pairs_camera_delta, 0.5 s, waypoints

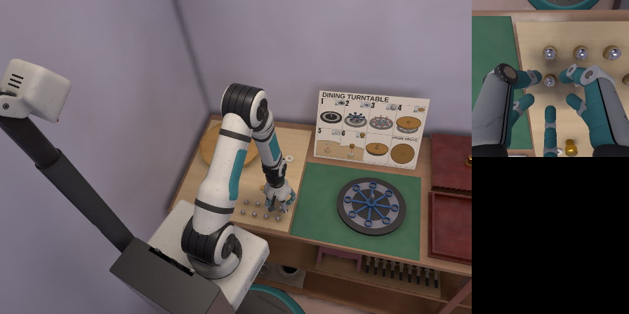R 176 185 1481, 17 61 77, -32 -71 63, 49, tips 0 -33 146, 31 -10 147, 19 26 147, -19 27 147, -31 -10 147. Base. Camera 1352, -17 -61 -78

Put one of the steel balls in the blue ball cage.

position x=+7 y=+17 z=+24 rotation rx=+0.2 ry=-0.2 rz=-0.6 grip=-12 thumb thumb_x=+0 thumb_y=+6 thumb_z=+1 index index_x=-7 index_y=+2 index_z=+0 middle middle_x=-4 middle_y=-6 middle_z=+0 ring ring_x=+4 ring_y=-6 ring_z=+0 little little_x=+7 little_y=+3 little_z=+0 | base forward=+0 left=+0 turn_left=+0.0
